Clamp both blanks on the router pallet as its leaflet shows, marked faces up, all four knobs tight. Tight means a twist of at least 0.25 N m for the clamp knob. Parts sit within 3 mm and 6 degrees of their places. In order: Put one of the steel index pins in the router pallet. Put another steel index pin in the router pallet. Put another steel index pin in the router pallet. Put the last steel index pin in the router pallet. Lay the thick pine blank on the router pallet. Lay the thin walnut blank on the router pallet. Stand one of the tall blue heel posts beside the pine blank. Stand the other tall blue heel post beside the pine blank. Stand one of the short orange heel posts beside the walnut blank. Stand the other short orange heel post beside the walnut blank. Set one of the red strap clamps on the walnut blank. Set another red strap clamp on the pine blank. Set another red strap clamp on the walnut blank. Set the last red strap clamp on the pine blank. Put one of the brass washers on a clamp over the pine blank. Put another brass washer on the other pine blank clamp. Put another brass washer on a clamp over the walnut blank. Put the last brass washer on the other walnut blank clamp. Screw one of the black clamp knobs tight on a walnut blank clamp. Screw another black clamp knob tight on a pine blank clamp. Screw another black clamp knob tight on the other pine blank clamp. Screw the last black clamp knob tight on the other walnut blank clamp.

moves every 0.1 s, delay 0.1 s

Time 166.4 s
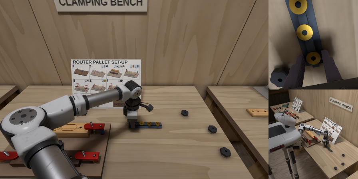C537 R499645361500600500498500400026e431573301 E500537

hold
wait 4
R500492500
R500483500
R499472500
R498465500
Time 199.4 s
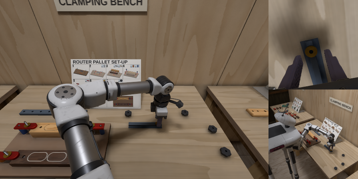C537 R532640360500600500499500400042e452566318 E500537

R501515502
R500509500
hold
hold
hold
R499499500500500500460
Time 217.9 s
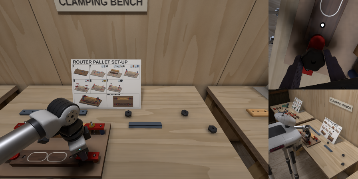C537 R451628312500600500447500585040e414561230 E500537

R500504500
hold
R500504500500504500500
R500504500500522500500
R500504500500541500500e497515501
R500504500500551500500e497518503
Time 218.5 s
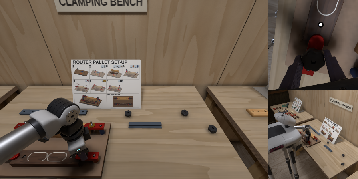C537 R451628313500600500467500594040e414564230 E500537

R500504500500553500500e497516501
R500504500500553501500e498514503
R500504500500553501500e498513502
R500504500500554501500e498513501
R500504499499554501500e498512502
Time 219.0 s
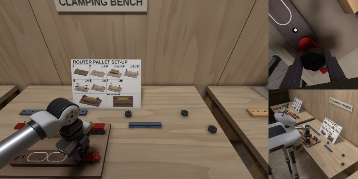C537 R451628313500600500560500580040e412571230 E500537

R500504499499553501500e498513502
R500504499499553501500
R500504499499553501500
R500504499499553501500
R499504499499554501500
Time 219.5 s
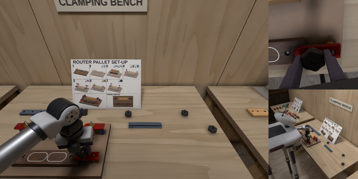C537 R451628313500600500600500504040e412576231 E500537

R499504499500554501500
R499504499500553501500
R499503499500553501500e500510502
R499503499500553502500
R499503499500553502500
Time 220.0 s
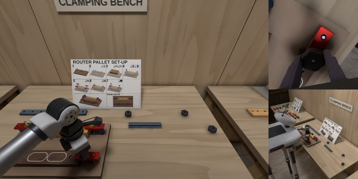C537 R452628313501600500559499419040e411580232 E500537

R498503499500553501500
R498503500500554501500e500495497
R498503500500554501500e501490499
R498503500500553501500
R498503500500553501500
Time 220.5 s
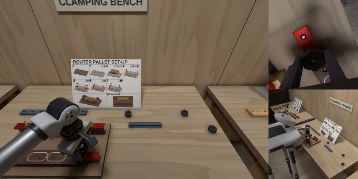C537 R451628313501600500464500407040e411580232 E500537

R499503500501553501500
R499503500501553501500
R499503500500553501500
R499503500500553501500
R499503501500550501500
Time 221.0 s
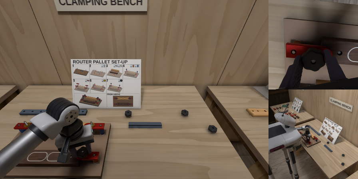C537 R451628312501600500402500478040e411583232 E500537

R499503501500532501500
hold
hold
hold
R499503500500501501515
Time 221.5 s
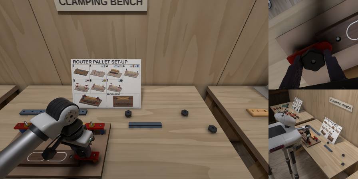C537 R451628313501600500403501525040e411585233 E500537

R499503500500501501510
hold
hold
hold
R500500500
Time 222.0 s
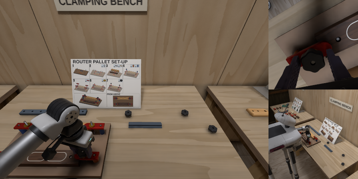C537 R451629312500600500403500526050e411585232 E500537

R500499500501488500500
R500500501501466500500
R500500500500451500500
R500500500500447499500
R500500500500447499500
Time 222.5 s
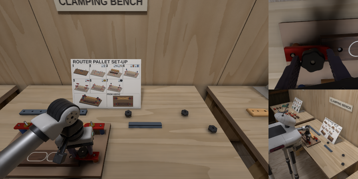C537 R451629312500600500404500473050e411583232 E500537

R500500500500446500500e500494500
R500500500500446500500
R500500500500447500500
R500500500500447499500
R500500500501446499500
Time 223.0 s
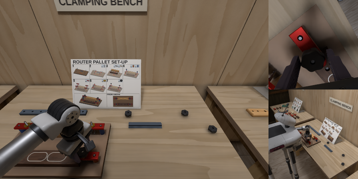C537 R451629312500600500471500404050e411579232 E500537

R500500500501446500500
R500500500500446500500
R500500500500446499500
R500500500500447499500e501493499
R500500500500447500500
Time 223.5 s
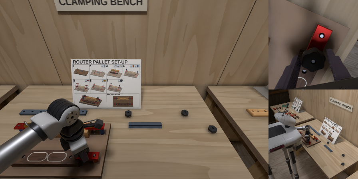C537 R451629312500600500566500424050e412574231 E500537

R500500500500446500500
R500500500501446500500
R500500500501446500500
R500500500500447500500
R500500500500447499500
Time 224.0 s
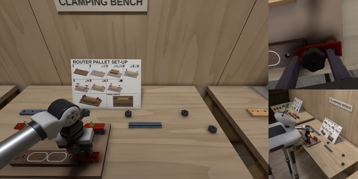C537 R451629312500600500599500515050e413568230 E500537

R500500500501446499500e503490499
R500500500500446500500
R500500500500447500500
R500500500500447500500
R500500500501446500500
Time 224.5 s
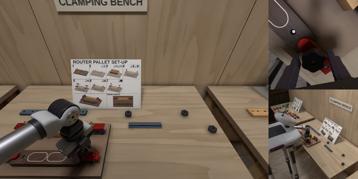C537 R451629312500600500531500595050e415559230 E500537

R500500500501446500500e504488500
R500500500500459499500
R500500500500480499500
R500500500
hold
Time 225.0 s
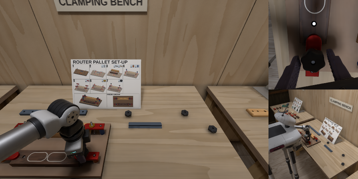C537 R451629312500600500473500596050e416555230 E500537

hold
R500500500500500500460
R500500500500500500460
R500500500500500500460
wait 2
R500500500500500500460
hold
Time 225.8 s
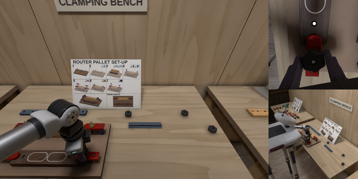C537 R451629312500600500473500596040e416555230 E500537

hold
R500500500500512500500
R500500500500534501500
R500500500500549501500
R500500500500554501500
R500500500500554501500
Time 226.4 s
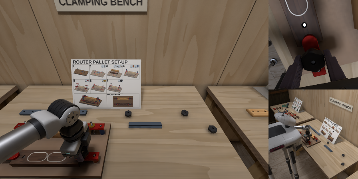C537 R451629312500600500526500597040e415560230 E500537

R500500500500554501500e496516501
R500500500500554501500
R500500499499554501500
R500500499499555501500
R500500499500555501500
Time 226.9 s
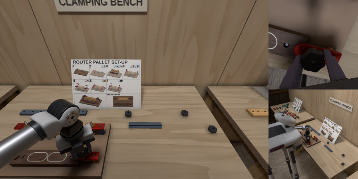C537 R451629313501600500592499539040e413566230 E500537

R499500499500554501500
R499500499500554501500
R499500499500554502500e498513501
R499500499500554502500
R499499499500554502500
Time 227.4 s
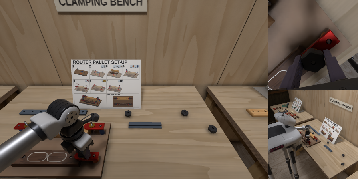C537 R452629313501600500575499434040e412574231 E500537

R499499499500554501500
R499499500501554501500
R499499500501554501500
R499499500501555501500
R499499500501555501500
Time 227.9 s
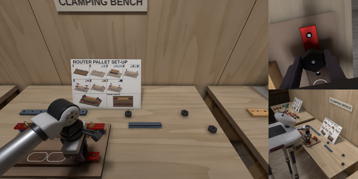C537 R452629312501600499493499400040e411578231 E500537

R499499500501554501500
R499499500501554501500
R499499500501554501500
R499499500501554500500e500510500
R499499500500554500500
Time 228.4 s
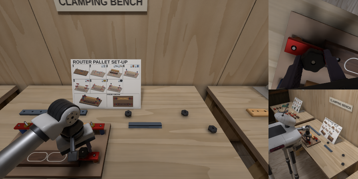C537 R451629312500600500411500454040e411582232 E500537

R499499500500554500500
R499499500501542500500
R499499500500521500500
hold
hold
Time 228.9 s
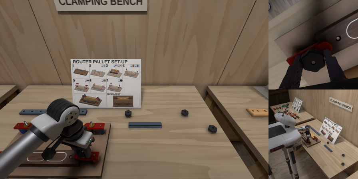C537 R451629312500600500405500530040e411585232 E500537

R499499500500499500514
R499499500500499500510
hold
hold
hold
hold
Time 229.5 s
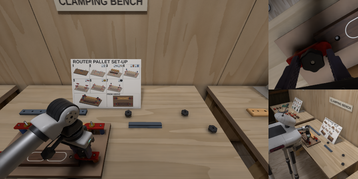C537 R451628312500600500405500530050e411585232 E500537

R501500500500496500500
R501500500500478500500e500486497
R500500500500458500500e501474496
R500500500500448500500
R500500500501446500500
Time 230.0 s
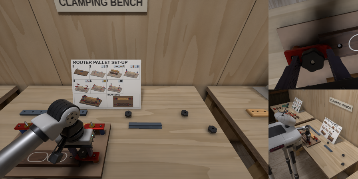C537 R451629312500600500402500478050e411578231 E500537

R500500500501446500500
R500500500500447499500
R500500500500447499500
R500500500500446500500
R500500500500446500500
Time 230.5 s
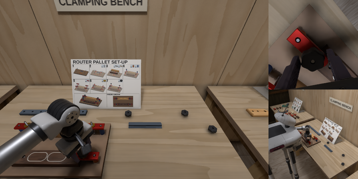C537 R451629312500600500457500410050e412574231 E500537

R500500500501447500500
R500500500501447499500
R500500500500446499500
R500500500500446500500
R500500500500447500500
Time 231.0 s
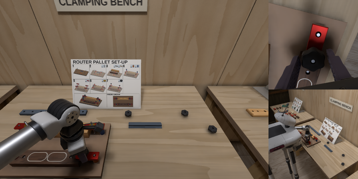C537 R451629312500600500553500415050e413568230 E500537

R500499500501447500500e502492499
R500499500501446500500e501498500
R500500500501446499500
R500500500500446499500
R500500500500446500500
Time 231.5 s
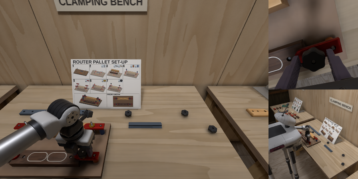C537 R451629312500600500600500500050e414563230 E500537

R500500501500447500500
R500500500501447500500
R500500500501446500500
R500500500500446499500e502493500
R500500500500447499500e501497500
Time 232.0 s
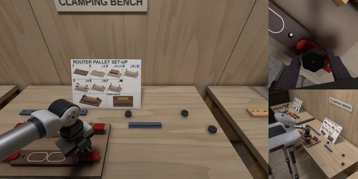C537 R451629312500600500553500585050e416554230 E500537

R500500500500447500500e498506501
R500500500500450500500e498506501
R500500500500469500500
R500500500500489500500
hold
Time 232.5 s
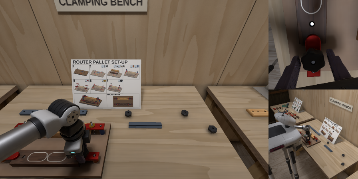C537 R451629312500600500479500598050e416555230 E500537

hold
R500500500500500500460
R500500500500500500460
R500500500500500500460
hold
R500500500500500500460
R500500500500500500490
R500500500500504500490
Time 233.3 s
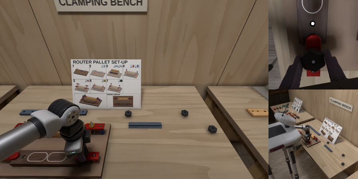C537 R451629312500600500479500598040e416555230 E500537

R500500500500522500490
R500500500500542500500
R500500500500552500500
R500500500500554500500e495518500
R500500500500553501500
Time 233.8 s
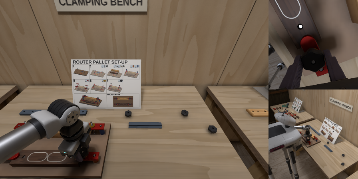C537 R451629312500600500530500595040e415559230 E500537

R500500500500553501500
R500500500500554501500
R500500499500554501500
R500500499500554501500e498514501
R499500499500554501500
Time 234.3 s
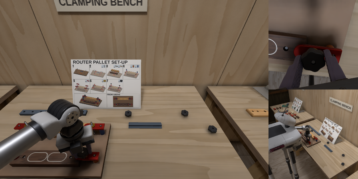C537 R451629313501600500597499525040e413567230 E500537

R499500499500553501500
R499500499500553501500
R499500499500554501500
R499500499500554502500
R499500499500553502500
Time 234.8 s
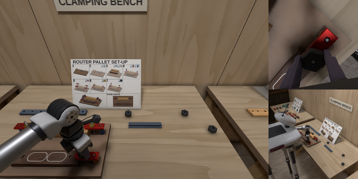C537 R451629312501600500573499432040e412573231 E500537

R499500500501553501500
R499499500501554501500
R499499500501554501500e499513500
R499499500501553501500
R499499500501553501500
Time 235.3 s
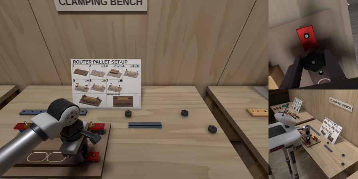C537 R452629312501600499482499402040e411579232 E500537

R499499500501554501500
R499499500501554501500
R499499500501554500500
R499499500500553500500
R499499500500553500500
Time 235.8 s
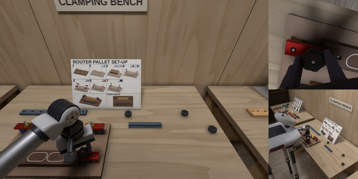C537 R451629312500600500407500463040e411583232 E500537

R499499500500550500500
R499499500500532500500
hold
hold
hold
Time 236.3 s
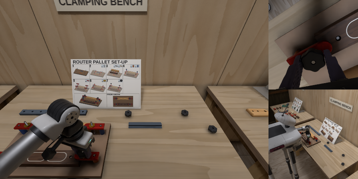C537 R451629312500600500405500530040e411586232 E500537

R499499500500500500514
R499499500500500500510
hold
hold
hold
hold
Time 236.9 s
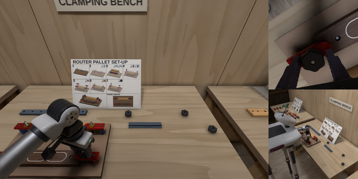C537 R451629312500600500405500530050e411586232 E500537

R501500500500488500500
R501500500501466500500e502475497
R500500500501451500500
R500500500500447500500
R500500500500447499500
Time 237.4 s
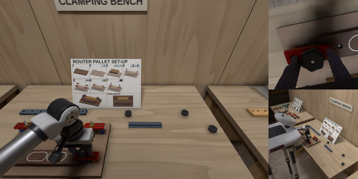C537 R451628312500600500403500478050e412577231 E500537

R500500500500446499500
R500500500500446500500
R500500500500446500500
R500500500501447499500
R500500500501447499500
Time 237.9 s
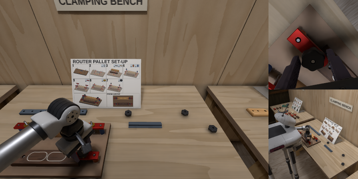C537 R451628312500600500467500406050e412571230 E500537

R500500500500446500500
R500500500500446500500
R500500500500447500500
R500500500500447499500e501491499
R500499500501446499500
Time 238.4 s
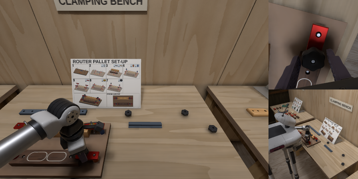C537 R451628312500600500562500421050e413565230 E500537

R500500500501446500500e501497499
R500500500500446500500
R500500500500447500500
R500500500500447500500
R500500500501446500500e503489500
